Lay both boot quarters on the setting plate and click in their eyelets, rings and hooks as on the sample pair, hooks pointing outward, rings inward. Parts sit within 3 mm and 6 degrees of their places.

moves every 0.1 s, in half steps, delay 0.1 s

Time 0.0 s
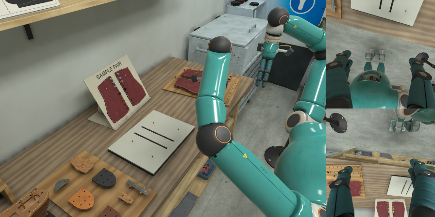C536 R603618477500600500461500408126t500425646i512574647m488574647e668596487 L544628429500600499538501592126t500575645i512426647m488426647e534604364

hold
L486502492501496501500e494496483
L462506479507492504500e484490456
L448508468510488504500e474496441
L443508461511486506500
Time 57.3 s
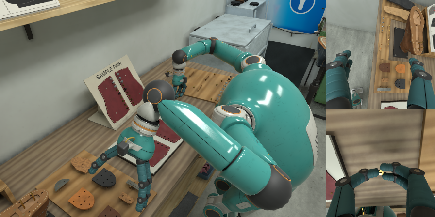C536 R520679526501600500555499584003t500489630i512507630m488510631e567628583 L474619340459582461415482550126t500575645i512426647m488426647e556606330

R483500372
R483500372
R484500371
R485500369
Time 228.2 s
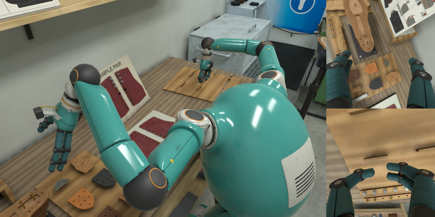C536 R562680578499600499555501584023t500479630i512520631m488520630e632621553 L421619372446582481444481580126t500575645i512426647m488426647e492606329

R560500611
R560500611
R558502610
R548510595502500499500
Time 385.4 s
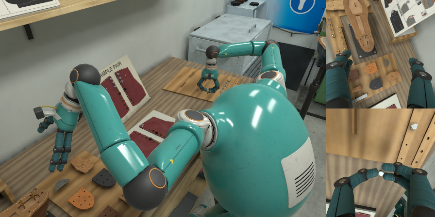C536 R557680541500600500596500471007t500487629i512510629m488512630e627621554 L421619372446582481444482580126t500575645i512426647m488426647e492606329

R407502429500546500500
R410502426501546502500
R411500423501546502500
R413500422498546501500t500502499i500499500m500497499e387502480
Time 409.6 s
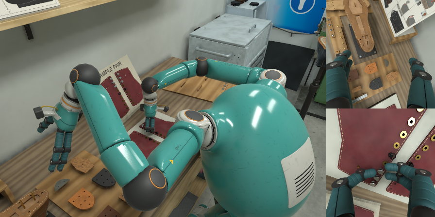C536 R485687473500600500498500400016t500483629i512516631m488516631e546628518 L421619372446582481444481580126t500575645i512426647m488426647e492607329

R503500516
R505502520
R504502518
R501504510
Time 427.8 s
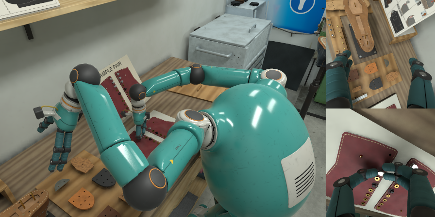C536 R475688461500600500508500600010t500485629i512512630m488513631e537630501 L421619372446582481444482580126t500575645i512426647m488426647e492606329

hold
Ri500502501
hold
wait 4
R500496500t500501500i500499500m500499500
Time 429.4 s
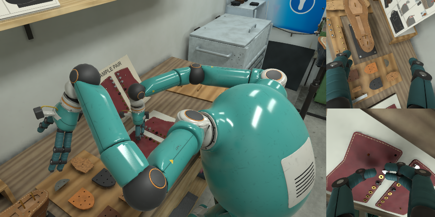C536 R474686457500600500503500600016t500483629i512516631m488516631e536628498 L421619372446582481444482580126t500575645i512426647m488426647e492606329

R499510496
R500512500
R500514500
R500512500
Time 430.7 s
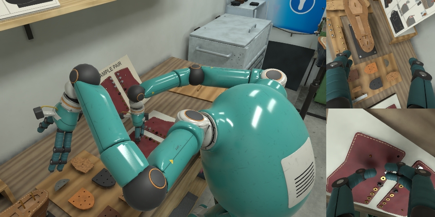C536 R474687457500600500503500600016t500483629i512516631m488517632e536628498 L421619372446582481444481580126t500575645i512426647m488426647e492606329

R504500518m500499498
R505504515
R504506511
R501508504
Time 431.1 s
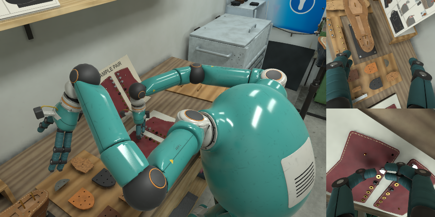C536 R475687460500600500503500600016t500483629i512516631m488516631e537629500 L421619372446582481444481581126t500575645i512426647m488426647e492606329

R500508500
R500510500
R500508500
hold
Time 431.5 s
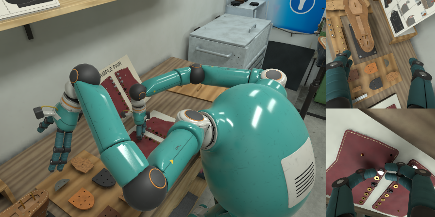C536 R475688461500600500503500600016t500483629i512516631m488516630e538630501 L421619372446582481444481580126t500575645i512426647m488426647e492606329

hold
Rt500505500i500495500m500495500
hold
Rt500499500i500499500m500499500
Rt500501499i500498499m500499499
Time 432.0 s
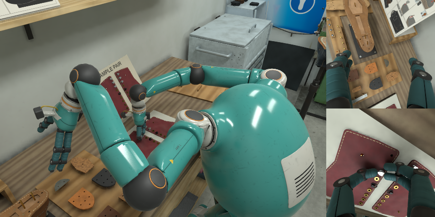C536 R475689461500600500503500600008t500487629i512512631m488513631e537630501 L421619372446582481444482580126t500575645i512426647m488426647e492606329

Rt500502499m500498499
Rt500503499i500498499
hold
Rt500502499
R500498500i500499500
R500494500
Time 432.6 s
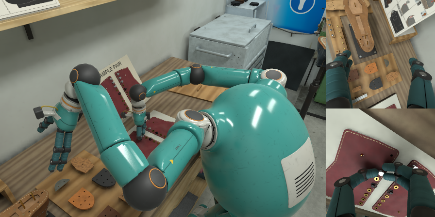C536 R475689461500600500503500600007t500487629i512511630m488512630e537630501 L421619372446582481444482580126t500575645i512426647m488426647e492606329

hold
R500496500
hold
hold
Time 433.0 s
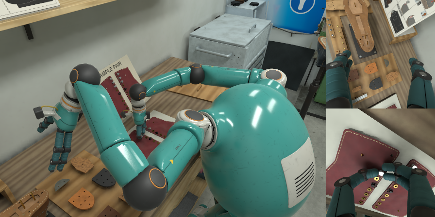C536 R475688461500600500503500600007t500487629i512510630m488512630e537629501 L421619372446582481444482580126t500575645i512426647m488426647e492606329

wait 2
R500502500
R500504500
R499504498
Rt500501499
Rt500501500m500499500
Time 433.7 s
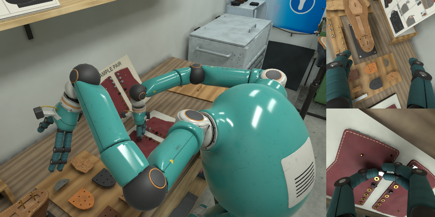C536 R475689461500600500503500600007t500487629i512510630m488512630e537630501 L421619372446582481444482580126t500575645i512426647m488426647e492606329

Rt500499500i500501500m500501500
Rt500497500i500503500m500502500
Rt500496500i500504500m500504500
Rt500496500i500504500
Rt500497500i500504500
Ri500503501
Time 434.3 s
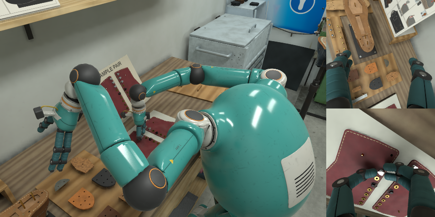C536 R475689461500600500503500600013t500484629i512514630m488515631e537630501 L421619372446582481444482580126t500575645i512426647m488426647e492606329

Rm500501500
hold
Ri500501500
R500496500
R498488501
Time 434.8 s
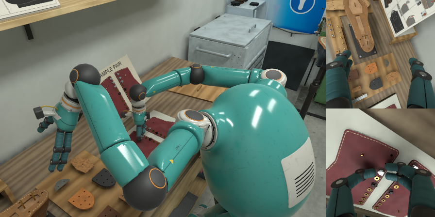C536 R475689461500600500503500600017t500482629i512517631m488517631e537630501 L421619372446582481444482580126t500575645i512426647m488426647e492606329

R501474502
R503466503t500497500i500503500m500503500
R513466512500504500500
R526472525500508500500
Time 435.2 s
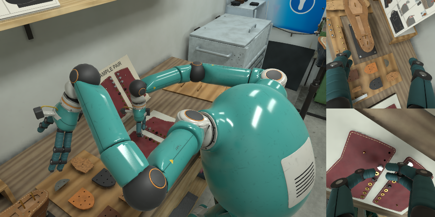C536 R475683461500600500503500600020t500481629i512518630m488518631e538627501 L421619372446582481444481580126t500575645i512426647m488426647e492606329

R546482547500516500500
R566492566500524500500
R580500582499528498500
R589502590499532498500
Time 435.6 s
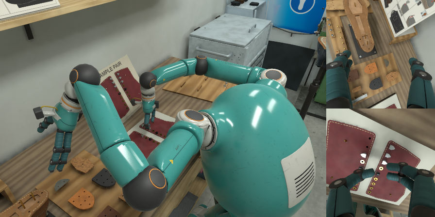C536 R486679472499600500517500599023t500479629i512520631m488520631e544625515 L421619372446582481444481581126t500575645i512426647m488426647e492606329

R594502592499532498500
R594502592499532498500
R592502593499534498500
R593500595499534498500
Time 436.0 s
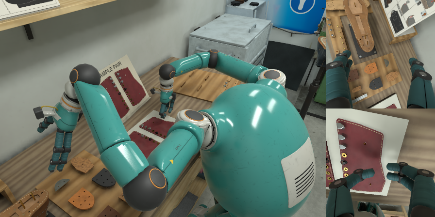C536 R506680492499600500540501592023t500479629i512520631m488520631e562627537 L421619372446582481444481581126t500575645i512426647m488426647e492606329

R593500595499532498500
R592502593499532498500
R592502593499532498500
R593500595501534497500
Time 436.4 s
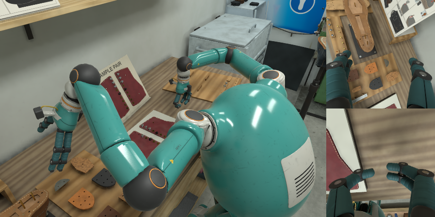C536 R527680512499600499561501579023t500479629i512520631m488520631e587627551 L421619372446582481444481581126t500575645i512426647m488426647e492606329

R591498591501532497500
R591498591499532498500
R591500591499532498500
R590500591500532500500e619474488
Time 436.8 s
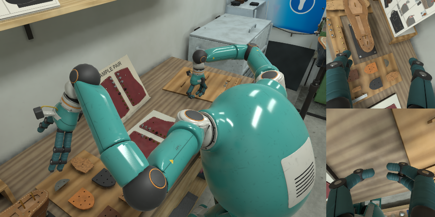C536 R547680532499600499579501561023t500479629i512520631m488520631e615625555 L421619372446582481444481581126t500575645i512426647m488426647e492606329

R591500591502532499500e613470479
R591500591502532499500e598472472
R591500591499532498500
R592500593499534498500
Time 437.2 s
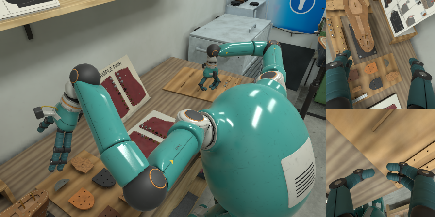C536 R567679552499600500591501540023t500479629i512520631m488520631e639620551 L421619372446582481444481580126t500575645i512426647m488426647e492606329

R591502591500532500500
R591500589502530499500
R580504578502528499500
R562510563500522500500
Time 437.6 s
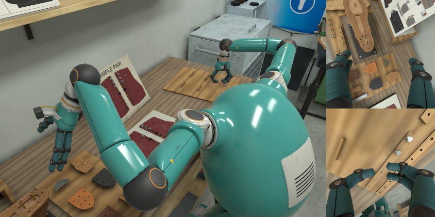C536 R587680571499600500598501518023t500479629i512520631m488520631e654615544 L421619372446582481444481581126t500575645i512426647m488426647e492606329

R541520545502516499500
R525528527502510499500
R511526513
R503518503
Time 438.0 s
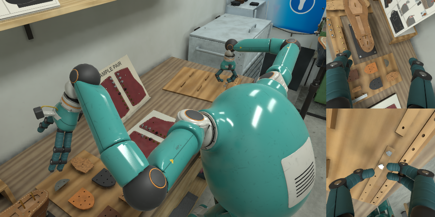C536 R595684580499600500600501507023t500479629i512520631m488520631e658614541 L421619372446582481444481580126t500575645i512426647m488426647e492606329

R499512498
R499508498
hold
R500502500
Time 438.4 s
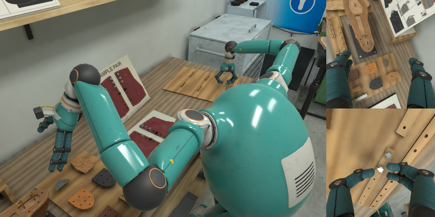C536 R595687580499600500600501507023t500479629i512520631m488520631e658615541 L421619372446582481444481580126t500575645i512426647m488426647e492606329

hold
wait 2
R500506500t500502500i500499500m500499500
R498514501t500504499i500498499m500498499
R498516501t500502500i500499500m500499500
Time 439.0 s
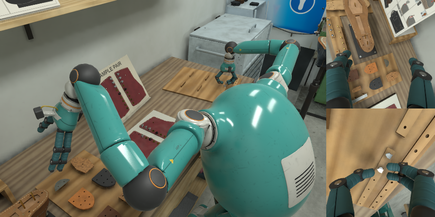C536 R595688580499600500600501507022t500480629i512519631m488520631e658615542 L421619372446582481444482580126t500575645i512426647m488426647e492606329

R500512500t500502499i500499499m500498499
R500508500t500502500i500499500
R500506500
Rt500501500i500499500
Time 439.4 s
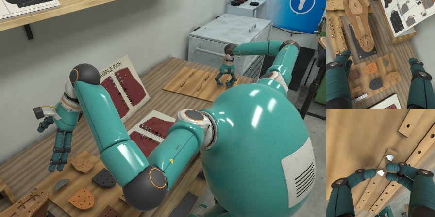C536 R595690580499600500600501507017t500483629i512518630m488518630e657616542 L421619372446582481444482580126t500575645i512426647m488426647e492606329

Rt500500501i500498501m500498501
Rt500499500i500499500m500499500
Rt500499501i500499501m500499501
Ri500499500
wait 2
Rt500504500i500496500m500496500
Rt500505500i500495500m500495500
Ri500495500m500495500
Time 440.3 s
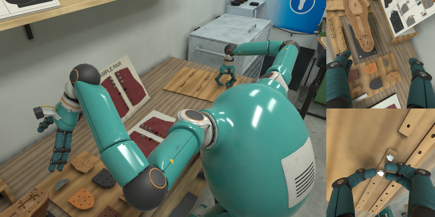C536 R595691580499600500600501507013t500484630i512515631m488515631e657616542 L421619372446582481444482580126t500575645i512426647m488426647e492606329

Rt500501499i500499499m500499499
Rt500501499i500499499m500498499
hold
Rt500502499i500499500
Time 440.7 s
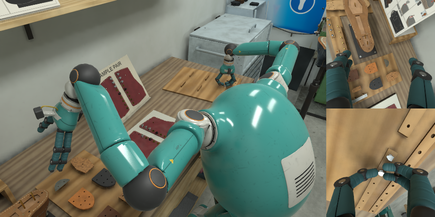C536 R595691580499600500600501507008t500487629i512512630m488512630e657616542 L421619372446582481444482580126t500575645i512426647m488426647e492606329

R500496500m500498499
R500494500i500499500
R500488500i500499500m500497499
R500486500
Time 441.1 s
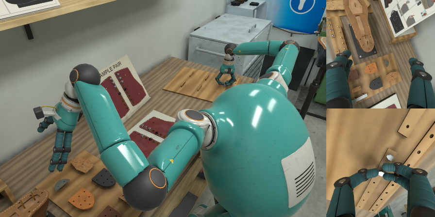C536 R595690580499600500600501507007t500487629i512511630m488512631e657616542 L421619372446582481444482580126t500575645i512426647m488426647e492606329

R500486500
R500488500i500499500
hold
R500496500
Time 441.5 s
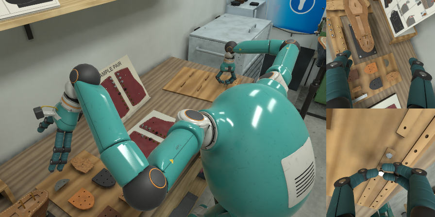C536 R595687580499600500600501507006t500487629i512510630m488512631e658615542 L421619372446582481444482580126t500575645i512426647m488426647e492606329

Rt500502500
hold
hold
R500486500
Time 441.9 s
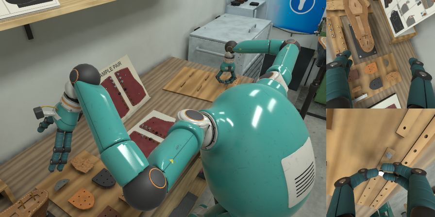C536 R595686580499600500600501507006t500487630i512510630m488512631e658615542 L421619372446582481444482580126t500575645i512426647m488426647e492606329

R497470499
R488468489500496500500
R475476477499492498500
R456486458500486500500m500496498
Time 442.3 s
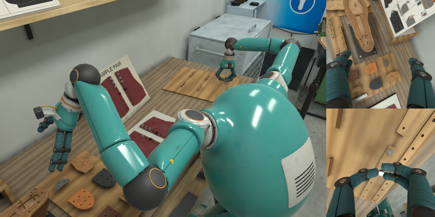C536 R593681578499600500600500509006t500488630i512510630m488512631e658614541 L421619372446582481444481580126t500575645i512426647m488426647e492606329

R436494440500480500500e474504516
R421498426500474500500
R415498422500472500500
R414500418498470501500m500497498
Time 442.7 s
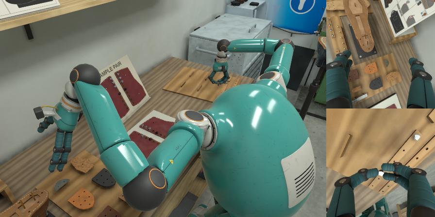C536 R579680565500600501597500525006t500487630i512510630m488512631e652615545 L421619372446582481444482581126t500575645i512426647m488426647e492607329

R411502417498470501500
R411502415498470501500
R413500416500472500500e407520526
R412500419500472500500e399516521
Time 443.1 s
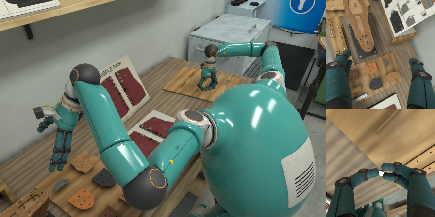C536 R557680545500600500588500548006t500487630i512510630m488512631e631622553 L421619372446582481444482580126t500575645i512426647m488426647e492607329

R409502417498470501500e388518514
R409502417498470501500e386518506
R411500417500470500500
R411498417501470502500
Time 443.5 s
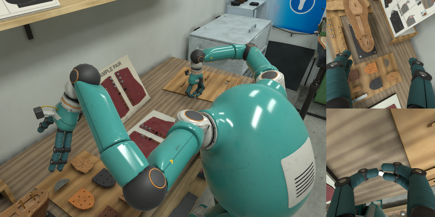C536 R538680527500600500574500567006t500487630i512510630m488512631e607626555 L421619372446582481444482580126t500575645i512426647m488426647e492607329

R413500416500470500500
R414498418500472500500
R411498417499472503500
R414500418499470503500
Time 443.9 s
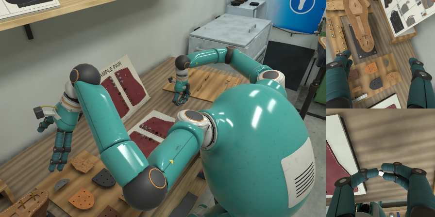C536 R521680511500600500560500580006t500487630i512510630m488512631e587627551 L421619372446582481444482580126t500575645i512426647m488426647e492607329

R413500416500470500500
R413498416500470500500
R414498418499472503500
R414500420499472503500
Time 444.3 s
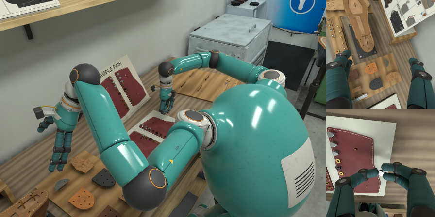C536 R502679493501600499541500591006t500487630i512510630m488512631e564628538 L421619372446582481444482580126t500575645i512426647m488426647e492607329

R414500418501470502500
R411500417501470502500
R414500418501472502500
R424500429499476503500
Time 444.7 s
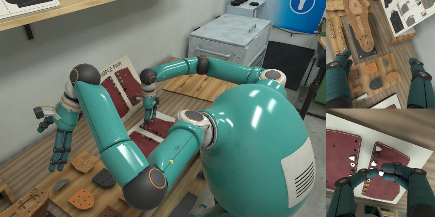C536 R483679475501600500520500598006t500487630i512510630m488512631e546626519 L421619372446582481444482580126t500575645i512426647m488426647e492607329

R439502441499480503500
R457514462501486502500
R473526478501490502500
R487528492
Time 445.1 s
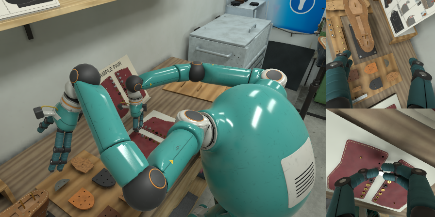C536 R471682464501600500506500600006t500487630i512510630m488512631e537626500 L421619372446582481444482580126t500575645i512426647m488426647e492607329

R496522499
R500514500
R500508500
hold
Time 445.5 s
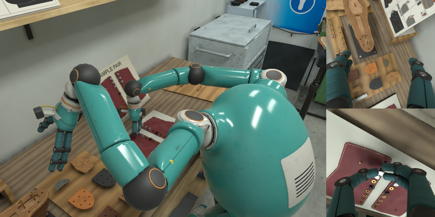C536 R470686464500600499505501600006t500487630i512510630m488512631e536628497 L421619372446582481444482581126t500575645i512426647m488426647e492607329

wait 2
R501502502
R501506502
R500506500
R502506499
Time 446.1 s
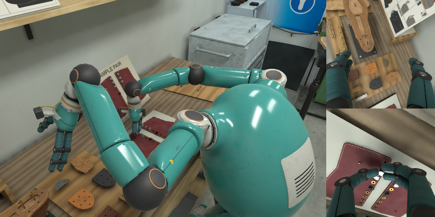C536 R470687464500600499505501600006t500487630i512510630m488512631e536629498 L421619372446582481444481580126t500575645i512426647m488426647e492607329

R502506499
R500504500
hold
R500502500
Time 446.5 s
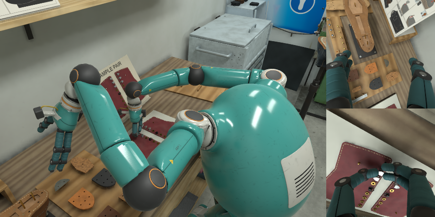C536 R470688464500600499505501600006t500487630i512510630m488512631e536629498 L421619372446582481444481580126t500575645i512426647m488426647e492607329

hold
hold
hold
R500502500500506500500
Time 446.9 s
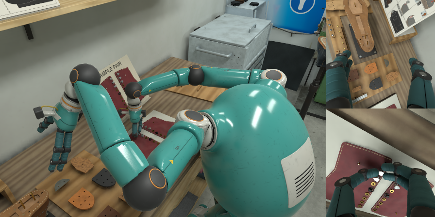C536 R470688464500600499505501600006t500487630i512510630m488512631e536629498 L421619372446582481444482580126t500575645i512426647m488426647e492607329

R499504503500512500500m500498499
R499504503500510500500t500501500m500499500
R500502500t500499500i500501500m500501500
Rt500497500i500503500m500502500
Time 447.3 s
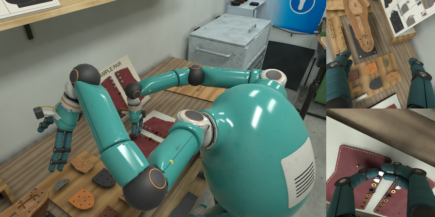C536 R470688464500600499511501599006t500488630i512510630m488512631e536630498 L421619372446582481444482580126t500575645i512426647m488426647e492607329

Rt500496500i500504500m500504500
Rt500495500i500505500m500505500
Ri500505501
Rm500502500
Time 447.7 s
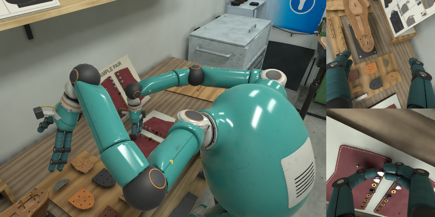C536 R470689464500600499511501599014t500483630i512514630m488516631e536630498 L421619372446582481444482581126t500575645i512426647m488426647e492607329

hold
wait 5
R500494500t500501500m500499500
R500490500
R500490500500496500500
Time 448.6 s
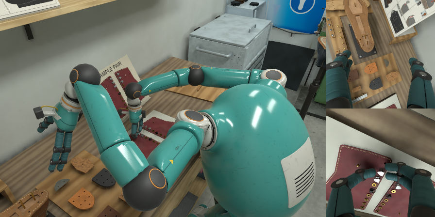C536 R470688464500600499511501599017t500482630i512516631m488517631e536630498 L421619372446582481444482581126t500575645i512426647m488426647e492607329

R499492498500494500500
R497496492
R495498485
R493500481
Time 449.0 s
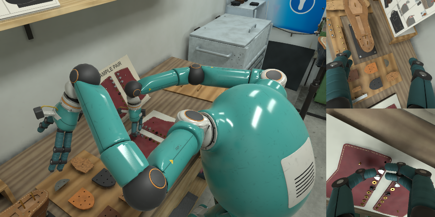C536 R470687463500600499509501600016t500483630i512516631m488516631e536628496 L421619372446582481444482580126t500575645i512426647m488426647e492607329

R494502483
R497506491
R497508499
R500512500
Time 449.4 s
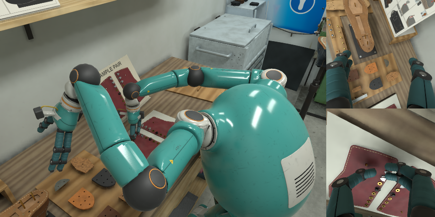C536 R469687460500600499509501600016t500483630i512516631m488516631e535629494 L421619372446582481444481580126t500575645i512426647m488426647e492607329

R500514500
R500512500
R499512498
hold
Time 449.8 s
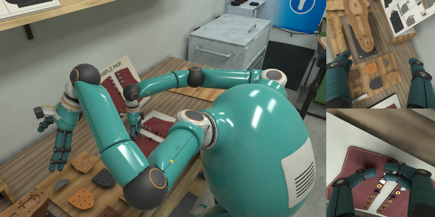C536 R468689461500600500509500600016t500483630i512516631m488515629e535629493 L421619372446582481444481581126t500575645i512426647m488426647e492607329

R501508497
R501502497
R501494497m500501504
R501490497m500502504
